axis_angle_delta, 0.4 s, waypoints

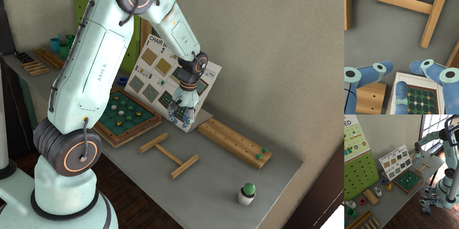R 389 -99 96, 0 1 -100, 49 87 1, 28, tips 0 -22 147, 19 11 147, -19 11 146. Base. Camera -320 -393 678, 73 35 -59, 50 -86 12

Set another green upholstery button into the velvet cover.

position: 3.3 -14.9 -0.2; rotation: -0.36 -0.03 -0.93 1.6; gripper: 2.9; thumb: 0.0 0.0 0.1; index: 0.0 0.0 0.0; middle: -0.1 0.0 0.0
base: 0.0 0.0 0.0
